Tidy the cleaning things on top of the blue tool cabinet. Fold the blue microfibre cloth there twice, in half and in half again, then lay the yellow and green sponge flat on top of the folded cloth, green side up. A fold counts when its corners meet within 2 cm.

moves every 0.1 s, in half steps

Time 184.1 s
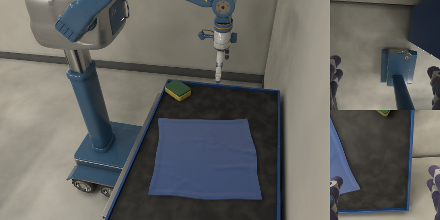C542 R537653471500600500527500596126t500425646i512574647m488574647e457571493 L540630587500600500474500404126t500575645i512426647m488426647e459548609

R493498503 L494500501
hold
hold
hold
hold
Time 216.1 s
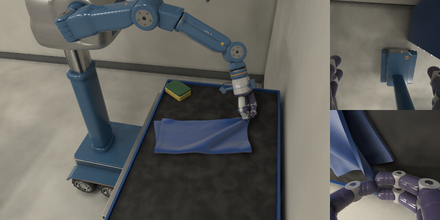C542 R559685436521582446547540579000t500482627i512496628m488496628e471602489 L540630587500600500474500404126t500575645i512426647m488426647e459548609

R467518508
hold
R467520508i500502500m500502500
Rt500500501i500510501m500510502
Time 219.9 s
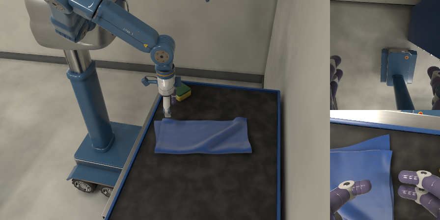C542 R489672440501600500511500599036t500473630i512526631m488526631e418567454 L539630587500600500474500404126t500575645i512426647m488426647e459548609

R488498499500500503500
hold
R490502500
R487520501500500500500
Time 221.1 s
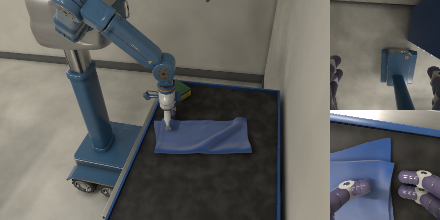C542 R488689441500600500508500600036t500473630i512526631m488526631e425573452 L540630587500600500474500404126t500575645i512426647m488426647e459548609

hold
hold
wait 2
R488500499t500507500i500495500m500495500
R490502497
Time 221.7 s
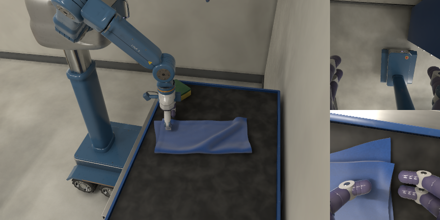C542 R488689441500600500508500600033t500474630i512525631m488525631e425574452 L540630587500600500474500404126t500575645i512426647m488426647e459548609

Ri500495500m500495500
R489498495i500495500m500495500
R489496492t500501500i500495500m500495500
R489496492t500502500i500495500m500495500
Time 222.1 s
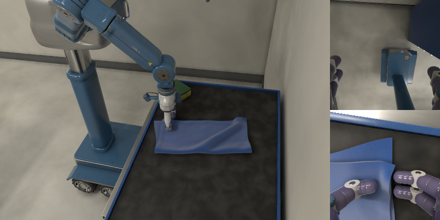C542 R488689440500600500508500600021t500480630i512519631m488518631e425574451 L540630587500600500474500404126t500575645i512426647m488426647e459548609

R489498492t500503500i500495500m500495500
R489498492t500503500i500495500m500495500
R489498492t500504500i500495500m500495500
R489496492t500504500i500495500m500495500
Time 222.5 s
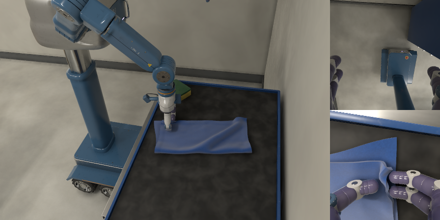C542 R488689439500600500508500600012t500483630i512513631m488513631e424575450 L540630587500600500474500404126t500575645i512426647m488426647e459548609

R487496493t500504500i500495500m500495500
R487496493t500504500i500495500m500495500
R489498492t500504500i500495500m500495500
R489498492t500505500i500495500m500495500
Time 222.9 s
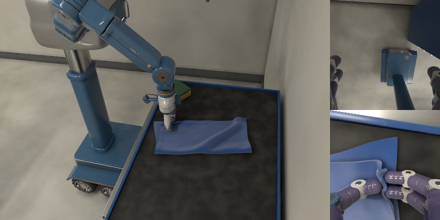C542 R488689438500600500508500600002t500488630i512507631m488507631e424575450 L540630587500600500474500404126t500575645i512426647m488426647e459548609

Rt500505500i500495500m500494500
Rt500505499i500494499m500494499
Rt500503497i500497498m500497498
Rt500509494i500493495m500493495
Rt500513491i500489493m500489493
Rt500515490i500488493m500488493
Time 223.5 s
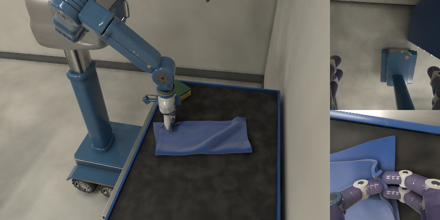C542 R488689437500600500508500600000t500490630i512504631m488504631e424576450 L540630587500600500474500404126t500575645i512426647m488426647e459548609

Rm500489493
hold
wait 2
R487488501493500500500
R484480501484500501500
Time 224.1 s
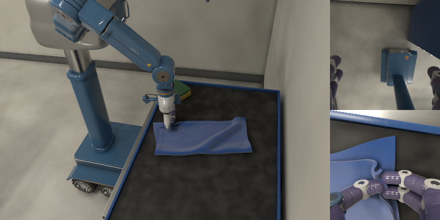C542 R488688437501600497508503600000t500491630i512504631m488503631e423575450 L540630587500600500474500404126t500575645i512426647m488426647e459548609

R482478502480498500500
R479480505479498502500
R478484504479496502500
R475486504478496504500
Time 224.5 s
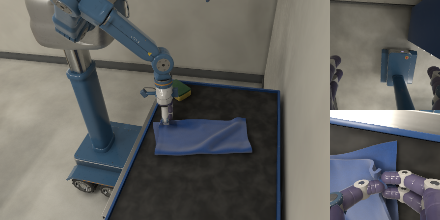C542 R486685438500598482505518598000t500491630i512504631m488503631e423570453 L540630587500600500474500404126t500575645i512426647m488426647e459548609

R475488504479496502500
R472490505480494503500
R472494505482494504500
R475496504485494504500
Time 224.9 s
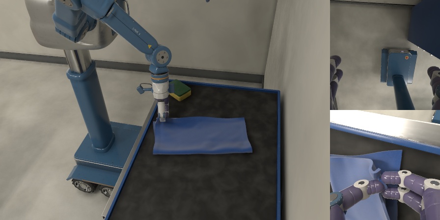C542 R483683439499595469500531595000t500491630i512503631m488503630e423567457 L540630587500600500474500404126t500575645i512426647m488426647e459548609

R482498502489498502500
hold
hold
R490498497502500501500
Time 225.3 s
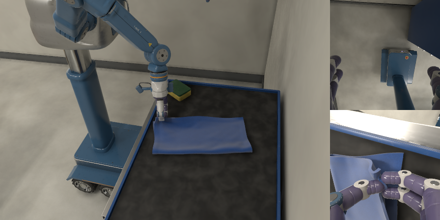C542 R482683439499594466500534594000t500491630i512503631m488503630e424566459 L540630587500600500474500404126t500575645i512426647m488426647e459548609

hold
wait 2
Rt500513491i500490494
Rt500507494i500497496m500497496
Rt500494499i500510499m500510499
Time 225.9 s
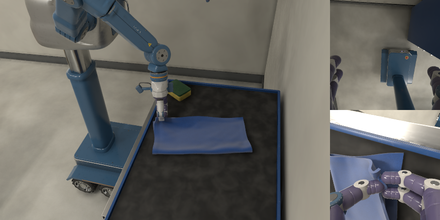C542 R482683439499594466499534594000t500491630i512504630m488503630e424566459 L540630587500600500474500404126t500575645i512426647m488426647e459548609

Rt500486500i500518500m500515500
Rt500484501i500517501m500517501
Ri500512501m500514501
Rt500496500m500508501
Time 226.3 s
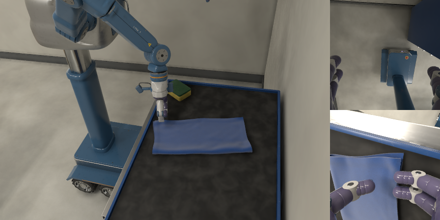C542 R482683439499594466499534594027t500476630i512521630m488520630e424566459 L540630587500600500474500404126t500575645i512426647m488426647e459548609

Rm500503500
hold
hold
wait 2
R489480505504508498500t500497500i500503500m500503500
